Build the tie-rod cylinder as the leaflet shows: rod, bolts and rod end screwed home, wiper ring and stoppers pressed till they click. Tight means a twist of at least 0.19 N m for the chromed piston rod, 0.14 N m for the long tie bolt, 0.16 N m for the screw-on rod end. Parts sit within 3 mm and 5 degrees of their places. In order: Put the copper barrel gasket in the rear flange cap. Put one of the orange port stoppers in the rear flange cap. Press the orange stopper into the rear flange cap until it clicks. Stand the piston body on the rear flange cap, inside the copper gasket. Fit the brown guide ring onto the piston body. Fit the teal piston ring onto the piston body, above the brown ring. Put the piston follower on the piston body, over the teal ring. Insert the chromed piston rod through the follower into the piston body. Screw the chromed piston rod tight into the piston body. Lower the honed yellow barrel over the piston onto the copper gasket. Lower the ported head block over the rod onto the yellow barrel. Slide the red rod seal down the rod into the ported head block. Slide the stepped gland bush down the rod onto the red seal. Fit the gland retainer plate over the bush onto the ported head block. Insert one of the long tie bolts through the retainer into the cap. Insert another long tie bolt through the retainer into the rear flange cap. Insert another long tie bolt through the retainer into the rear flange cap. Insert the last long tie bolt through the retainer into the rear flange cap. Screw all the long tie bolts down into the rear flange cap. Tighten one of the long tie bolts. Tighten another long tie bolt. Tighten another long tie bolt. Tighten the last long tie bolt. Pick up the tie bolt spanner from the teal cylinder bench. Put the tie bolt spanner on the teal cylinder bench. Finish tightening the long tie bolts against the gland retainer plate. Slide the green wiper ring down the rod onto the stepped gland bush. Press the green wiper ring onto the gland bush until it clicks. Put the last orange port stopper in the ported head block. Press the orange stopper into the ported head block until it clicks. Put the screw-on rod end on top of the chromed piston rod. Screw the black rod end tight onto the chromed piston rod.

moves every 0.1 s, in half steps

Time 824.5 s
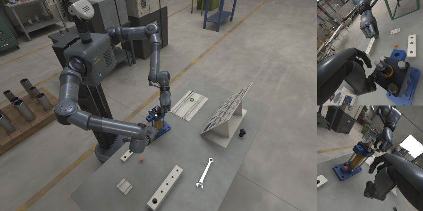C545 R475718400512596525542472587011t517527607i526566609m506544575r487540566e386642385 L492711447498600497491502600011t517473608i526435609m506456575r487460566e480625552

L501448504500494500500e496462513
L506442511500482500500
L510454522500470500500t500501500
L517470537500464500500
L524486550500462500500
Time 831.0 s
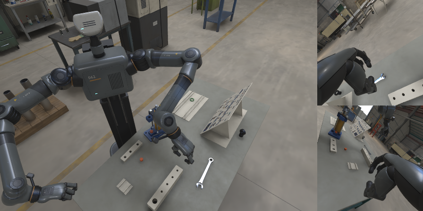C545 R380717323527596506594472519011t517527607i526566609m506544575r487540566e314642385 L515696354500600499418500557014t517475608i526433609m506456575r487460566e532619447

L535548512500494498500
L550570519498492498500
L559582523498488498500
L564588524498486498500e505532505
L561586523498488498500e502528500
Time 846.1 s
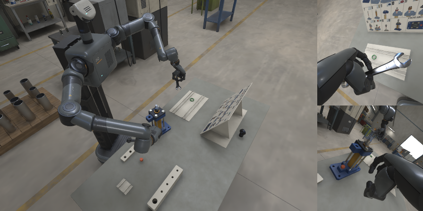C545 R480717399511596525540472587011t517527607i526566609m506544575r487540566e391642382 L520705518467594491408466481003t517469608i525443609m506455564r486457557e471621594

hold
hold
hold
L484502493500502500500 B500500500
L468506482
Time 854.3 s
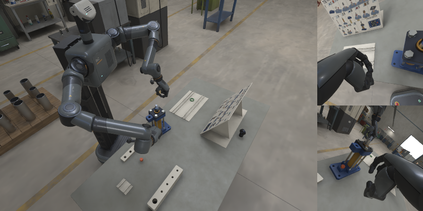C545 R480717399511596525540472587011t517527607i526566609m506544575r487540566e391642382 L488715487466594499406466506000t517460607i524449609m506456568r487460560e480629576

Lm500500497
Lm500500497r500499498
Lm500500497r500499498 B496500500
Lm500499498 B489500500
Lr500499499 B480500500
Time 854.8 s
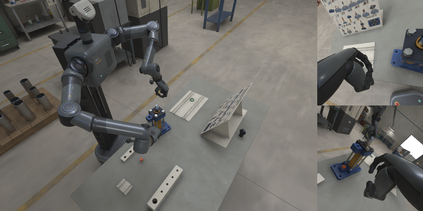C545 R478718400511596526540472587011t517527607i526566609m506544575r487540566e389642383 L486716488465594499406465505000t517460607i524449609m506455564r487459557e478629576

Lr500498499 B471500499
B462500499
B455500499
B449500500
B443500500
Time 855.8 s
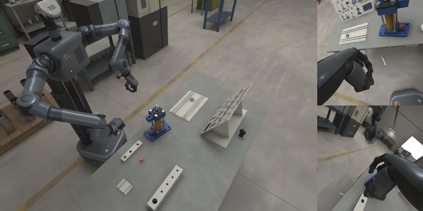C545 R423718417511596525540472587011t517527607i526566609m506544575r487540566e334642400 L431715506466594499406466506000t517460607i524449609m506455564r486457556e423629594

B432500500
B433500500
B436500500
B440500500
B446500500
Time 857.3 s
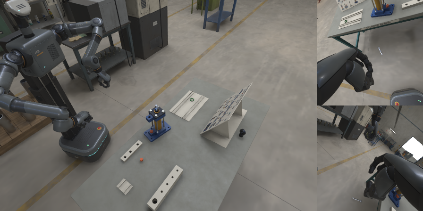C545 R368718435511596526540472587011t517527607i526566609m506544575r487540566e279642418 L377716523466594499406466506000t517460607i524449609m506455564r486457556e368629612

hold
hold
hold
hold
R500502500 L500502500
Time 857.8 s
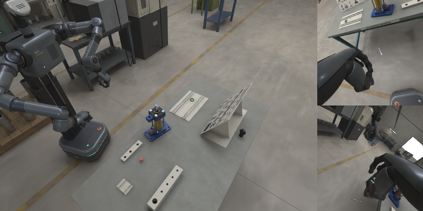C545 R368718435511596525540472587011t517527607i526566609m506544575r487540566e279642418 L376716523466594499406466506000t517460607i524449609m506455564r486457556e368629612

R498508500e500508500 L498508500e500508500
R498516500e500516500 L498516500e500516500
R500522500e500524500 L500522500e500524500
R502526500e500530500 L502528500e500528500
R500536500e500536500 L500536500e500534500
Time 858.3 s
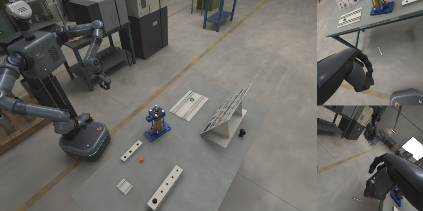C545 R368723435511596525540472587011t517527607i526566609m506544575r487540566e279647418 L376722523466594499406466505000t517460607i524449609m506455564r486457556e368634612

R500542500e500540500 L500540500e500540500
R500546500e502544500 L500546500e500546500
R500550500e502548502 L500552500e500550500
R500544500e500542500 L500544500e500542500
R500540502e500540500 L500538500e500538500
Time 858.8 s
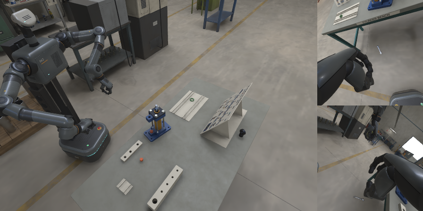C545 R368735435511596526540472587011t517527607i526566609m506544575r487540566e279659418 L376733523466594499406466506000t517460607i524449609m506455564r486457556e368646611

R500538502e500540500 L498540500e500540500
R498540500e500540500 L498540500e500540500
R500538500e500538500 L500536500e500538500
R500538500e500538500 L500538500e500538500
R500538500e500538500 L500538500e500538500
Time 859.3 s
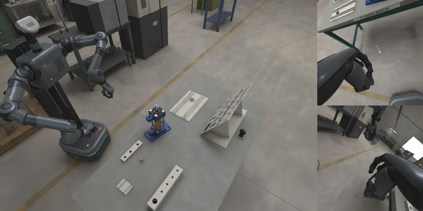C545 R368747435511596525540472587011t517527607i526566609m506544575r487540566e279670418 L376745523466594499406466506000t517460607i524449609m506455564r486457556e368657611

R500538500e500538500 L500538500e500538500
R500536500e500538500 L500536500e500538502
R500536500e500536500 L498538502e500538502
R500534500e500534500 L498534502e500534500
R500536500e500536500 L500536500e500536500
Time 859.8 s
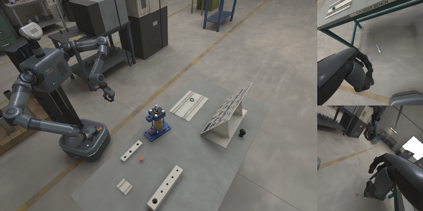C545 R368757435511596525540472587011t517527607i526566609m506544575r487540566e279680418 L376755523466594499406466506000t517460607i524449609m506455564r486457556e368667611

R500536500e500538500 L500538500e500538500
R500536500e498536500 L500536500e500536500
R500532502e500532500 L500530500e500532500
R498534502e500532500 L500534500e500534500
R498534500e500532500 L500534500e500534500
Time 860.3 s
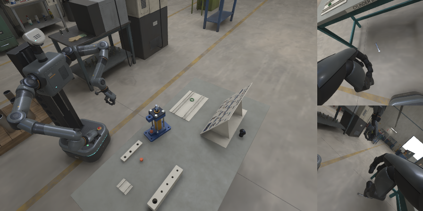C545 R368767435511596525540472587011t517527607i526566609m506544575r487540566e279689418 L376765523466594499406466505000t517460607i524449609m506455564r486457556e368677611

R500532500e500532500 L500532500e500532500
R502530500e500532500 L500530500e500530500
R500534500e500534500 L498534500e500534500
R498532500e500534498 L498534500e498534502
R500536500e498538500 L500538500e498538502
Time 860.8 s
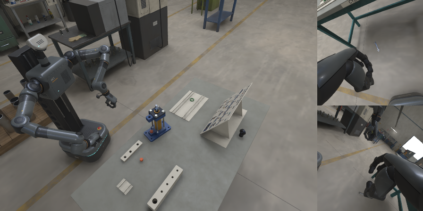C545 R368776435511596525540472587011t517527607i526566609m506544575r487540566e279698418 L376774523466594499406466506000t517460607i524449609m506455564r486457556e368686611

R500536500e500538500 L500536500e500536500
R500538500e500538500 L500538500e500538500
R500540500e500540500 L500540500e500540500
R500540500e500540500 L500538500e500540500
R500538500e500540500 L500538500e500540500
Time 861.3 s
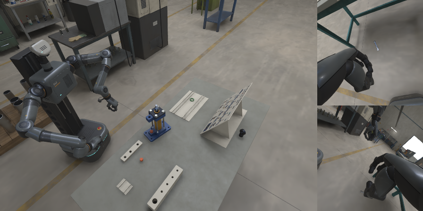C545 R368786435511596525540472587011t517527607i526566609m506544575r487540566e279709418 L376783523466594499406466506000t517460607i524449609m506455564r486457556e368697611

R500538500e500538500 L500538500e500538500
R500538500e500538500 L500538500e500538500
R500540500e500540500 L500540500e500540500
R500538500e500540500 L500540500e500540500
R500538500e500538500 L500538500e500538500
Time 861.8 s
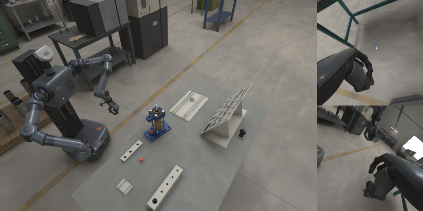C545 R368796435511596525540472587011t517527607i526566609m506544575r487540566e279720418 L376794523466594499406466506000t517460607i524449609m506455564r486457556e368708611

R498538500e500538500 L500538500e500538500
R500534500e500534500 L500534500e500534500
R500532500e500532500 L500532500e500532500
R500532500e500534500 L498532500e500534502
R500530500e498532500 L500530500e498530500
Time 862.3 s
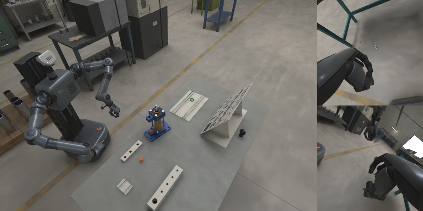C545 R368806435511596525540472587011t517527607i526566609m506544575r487540566e279730418 L376804523466594499406466506000t517460607i524449609m506455564r486457556e368717611

R500524502e498528498 L500524500e500526502
R500518500e498522498 L500518502e498522502
R500510500e498512498 L500510502e501514504
hold
hold
hold
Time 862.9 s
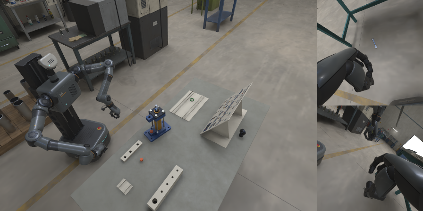C545 R368810435511596525540472587011t517527607i526566609m506544575r487540566e279734418 L376808523466594499406466506000t517460607i524449609m506455564r486457556e368722612

hold
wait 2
R498506500 L500504500
R500512500e500512500 L500512500e500512500
R500520500e500522500 L500520500e500520500
R500526500e498528500 L500526500e500526500
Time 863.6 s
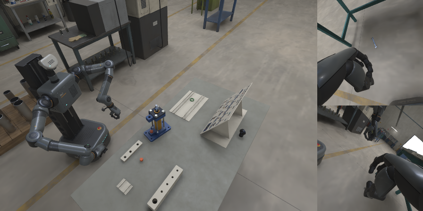C545 R368812435511596525540472587011t517527607i526566609m506544575r487540566e279737418 L376810523466594499406466506000t517460607i524449609m506455564r486457556e368724612

R500530500e500530500 L500530500e500532500
R500538500e500538500 L500538500e500538500
R500544500e500542500 L500544500e500542500
R500550500e502546500 L500550500e500548498
R500552500e502548502 L500552500e500550498
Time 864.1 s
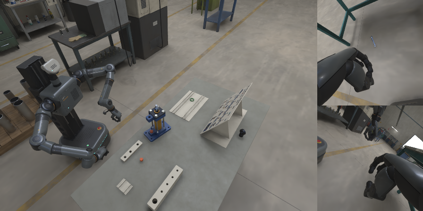C545 R368824435511596525540472587011t517527607i526566609m506544575r487540566e279748418 L376822523466594499406466506000t517460607i524449609m506455564r486457556e368735611

R500544500e500542500 L500544500e500542500
R500540500e500540500 L498540500e500540500
R500538500e500540500 L498540500e500542500
R500538500e498538500 L500538500e500538500
R500536500e498536500 L500536500e500536500
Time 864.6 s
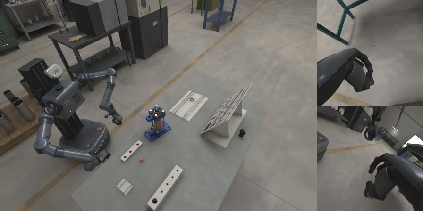C545 R368834435511596525540472587011t517527607i526566609m506544575r487540566e279759418 L376832523466594499406466505000t517460607i524449609m506455564r486457556e368746611

R498536500e500534500 L500534500e500534500
R500536500e500534500 L500536500e500536500
R500536500e500538500 L500536500e498538498
R500536500e500538500 L500536500e500538500
R500534500e500534500 L500534500e500534500
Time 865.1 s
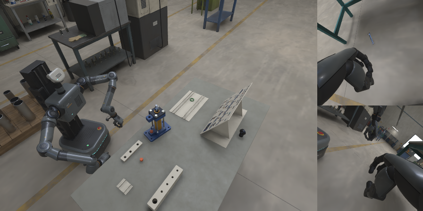C545 R368845435511596525540472587011t517527607i526566609m506544575r487540566e279769418 L376843523466594499406466506000t517460607i524449609m506455564r486457556e368756611

R500534500e500536500 L500536500e500536500
R500532500e500534500 L500534500e500534500
R500532502e500532500 L498532500e500532500
R500534502e500534500 L498534500e500534500
R500534500e500536500 L500534500e500536500
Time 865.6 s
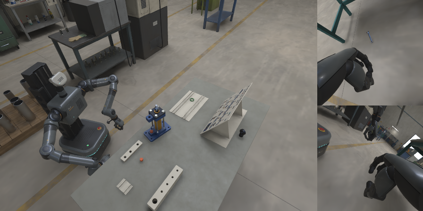C545 R368853435511596525540472587011t517527607i526566609m506544575r487540566e279778418 L376851523466594499406466506000t517460607i524449609m506455564r486457556e368766611

R500532498e500534500 L502532500e500532500
R500534500e500534500 L500534500e500534500
R500538500e500536500 L500538500e500538500
R500540500e500538500 L500538500e500538500
R500538500e500538500 L500538500e500538500
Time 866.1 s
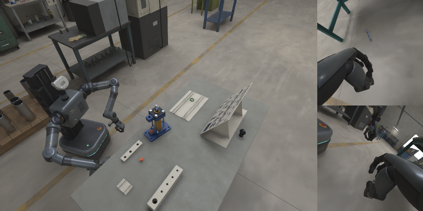C545 R368863435511596525540472587011t517527607i526566609m506544575r487540566e279788418 L376861523466594499406466506000t517460607i524449609m506455564r486457556e368776611

R500536500e500538500 L498538500e500538500
R500536500e500536500 L500536500e500536500
R500538500e500536500 L500536500e500536500
R500538500e500540500 L500538500e500540500
R500534500e498536500 L500536500e500536500
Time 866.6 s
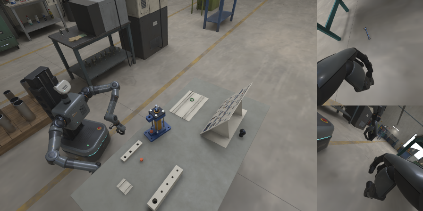C545 R368875435511596525540472587011t517527607i526566609m506544575r487540566e279799418 L376873523466594499406466506000t517460607i524449609m506455564r486457556e368786611

R498532500e500532500 L500532500e500532500
R500530500e500530500 L500528500e500530500
R500530500e500532500 L500530500e498530500
R500532500e500534500 L500534500e500534500
R500532500e500532500 L500534500e500534500
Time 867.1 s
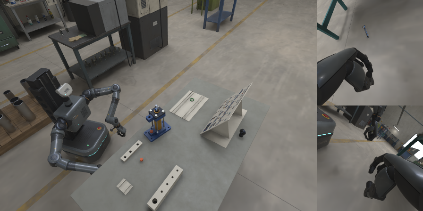C545 R368883435511596525540472587011t517527607i526566609m506544575r487540566e279807418 L376881523466594499406466506000t517460607i524449609m506455564r486457556e368795611

R500532502e500530500 L500530500e500530500
R500530500e500530500 L500530500e500530500
R500530500e500532500 L500532500e500532500
R500530500e500530500 L500530500e500530500
R500530500e500530500 L498528500e500530500
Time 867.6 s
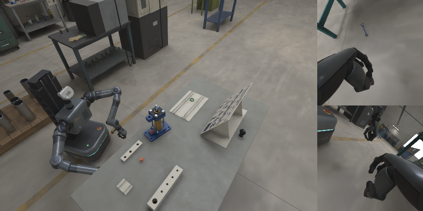C545 R368891435511596525540472587011t517527607i526566609m506544575r487540566e279816418 L376889523466594499406466506000t517460607i524449609m506455564r486457556e368803611

R500530500e500530500 L500530500e500530500
R500530500e500532500 L500532500e500532500
R500528500e500530500 L500530500e498528500
R500524500e498528498 L500524500e500528502
R500518500e498522498 L500516500e498524502
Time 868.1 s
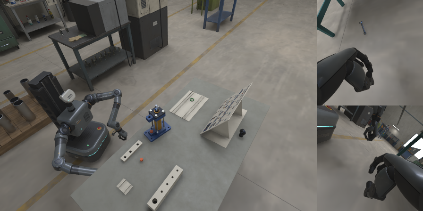C545 R368900435511596525540472587011t517527607i526566609m506544575r487540566e279824418 L376898523466594499406466506000t517460607i524449609m506455564r486457556e368811611

R500510500e496514499 L500508500
Re500504500
hold
hold
hold
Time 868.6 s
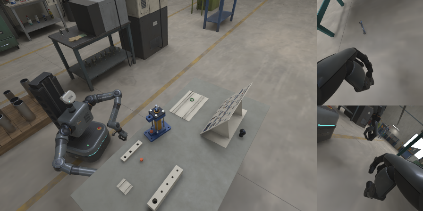C545 R368901435511596525540472587011t517527607i526566609m506544575r487540566e279826418 L376899523466594499406466506000t517460607i524449609m506455564r486457556e368813612

L500502500
B501500500
B506500502
B514500504
R500502500 B523500507
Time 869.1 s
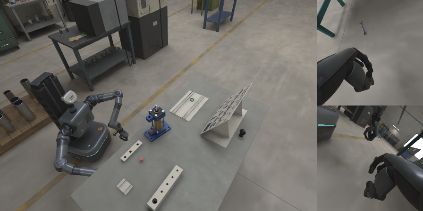C545 R371901435511596525540472587011t517527607i526566609m506544575r487540566e282826417 L379899523466594499406466505000t517460607i524449609m506455564r486457556e370813611

B531500510
B539500513
B546501515
B552501516
B558501517
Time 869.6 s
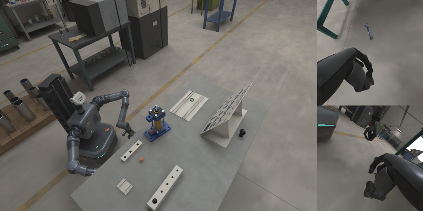C545 R402901434510596526535472589011t517527607i526566609m506544575r487540566e310826412 L404899522466594497406466500000t517460607i524449609m506455564r486457556e389813610

B562501517
B566501519
B568501520
R500500502 L500500502 B569501521
B569502521
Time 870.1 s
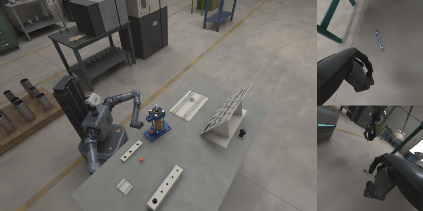C545 R445901435508596527528472592011t517527607i526566609m506544575r487540566e354826406 L441899523466594495406466493000t517460607i524449609m506455564r486457556e418813610

B569502521
B567501518
R500500498 L500500498 B564501516
B558501517
B553501517
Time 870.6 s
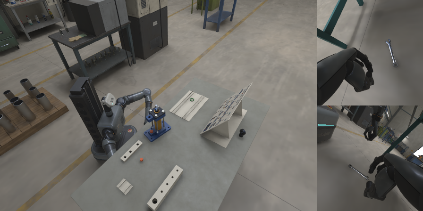C545 R486901439506596527521472594011t517527607i526566609m506544575r487540566e399826404 L476899527467594492407466486000t517460607i524449609m506455564r486457556e448813612

B547501514
B541501511
B533500508
B524500505
B516500504
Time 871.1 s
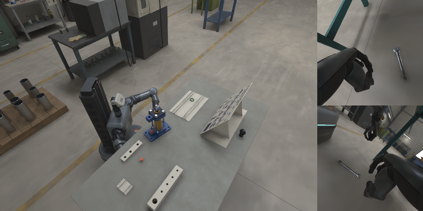C545 R506901442505596527518472594011t517527607i526566609m506544575r487540566e424826404 L493899529467594491408466483000t517460607i524449609m506455564r486457556e465813613

hold
hold
hold
hold
R498516523498504500500t500497500i500502500
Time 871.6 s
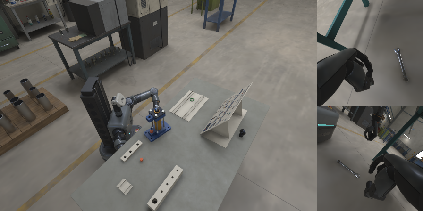C545 R509901443505596527518472594011t517527607i526566609m506544575r487540566e426826404 L495899530467594491408466483000t517460607i524449609m506455564r486457556e466813614

R497532549494506501500t500496500i500503500
R495544568493508503500
R493548579493510503500
R494552583492512502500e516508509
R494554583492512502500e521506512
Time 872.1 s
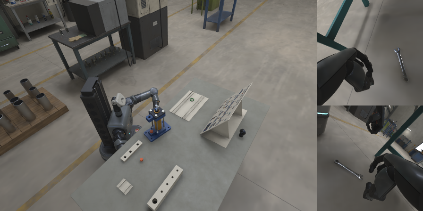C545 R507915462504598520528480594016t517523607i526569609m506544575r487540566e428828406 L495899530467594491408466483000t517460607i524449609m506455564r486457556e466813614

R494552583492512502500e528510517
R493552581490512502500e535508522
R493554581490512502500e547502530
R493558581492512502500
R494562574493512503500
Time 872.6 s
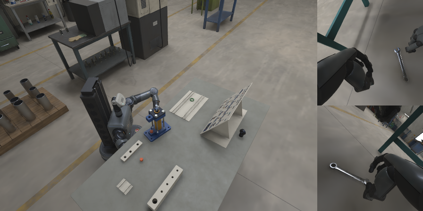C545 R505929482503599513538487592016t517523607i526569609m506544575r487540566e439830413 L495899530467594491408466483000t517460607i524449609m506455564r486457556e466813614

R491568571491512504500
R492574565490512502500
R494574552492510502500e603460633
R500564531492510500500e569484615
R500552520492508500500e542506588
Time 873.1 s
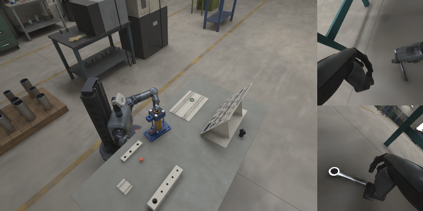C545 R502949498501600505548495588016t517523607i526569609m506544575r487540566e461826440 L495899530467594491408466483000t517460607i524449609m506455564r486457556e466813614

R500530512
hold
R502500502
hold
hold
hold
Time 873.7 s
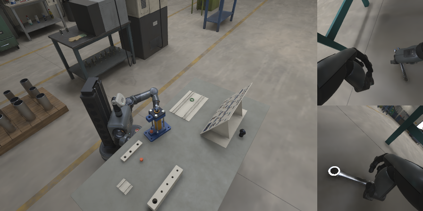C545 R502952500501600504548496587016t517523607i526569609m506544575r487540566e463827446 L495899530467594491408466483000t517460607i524449609m506455564r486457556e466813614

R502510500
R502522500
R502526502
R504526499
R504524499
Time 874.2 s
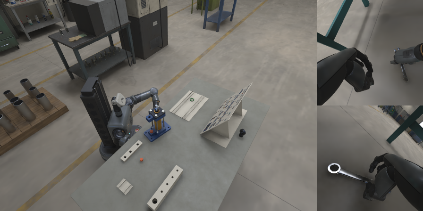C545 R503956500501600504548497587016t517523607i526569609m506544575r487540566e461833445 L495899530467594491408466483000t517460607i524449609m506455564r486457556e466813614

R504520499
R502512500
hold
hold
hold
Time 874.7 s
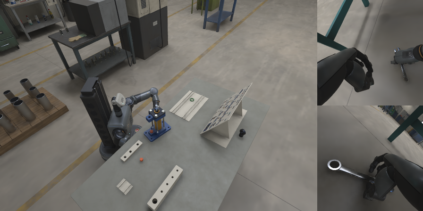C545 R504960499501600504548496587016t517523607i526569609m506544575r487540566e460837444 L495899530467594491408466483000t517460607i524449609m506455564r486457556e466813614

R508500500
R515502501
hold
R504502499
hold
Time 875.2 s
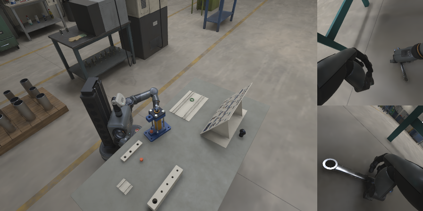C545 R506960499501600504548497587016t517523607i526569609m506544575r487540566e459839443 L495899530467594491408466483000t517460607i524449609m506455564r486457556e466813614

R500502500
hold
hold
R500502500
hold
R500502500
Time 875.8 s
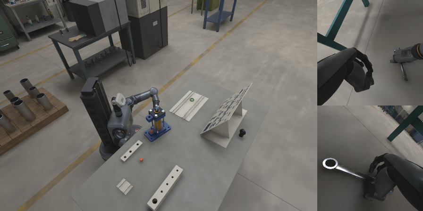C545 R506961499501600504548496587016t517523607i526569609m506544575r487540566e458840443 L495899530467594491408466483000t517460607i524449609m506455564r486457556e466813614

hold
R498502500
hold
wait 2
R500502500
hold
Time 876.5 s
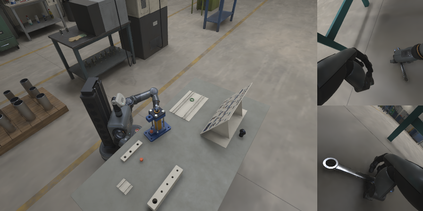C545 R505961500501600504548496587016t517523607i526569609m506544575r487540566e458841443 L495899530467594491408466483000t517460607i524449609m506455564r486457556e466813614

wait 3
R500502500
hold
R500502500
Rt500500501
R500504500
hold
Rt499500501
hold
hold
Rt499505501i499495500
R498502500
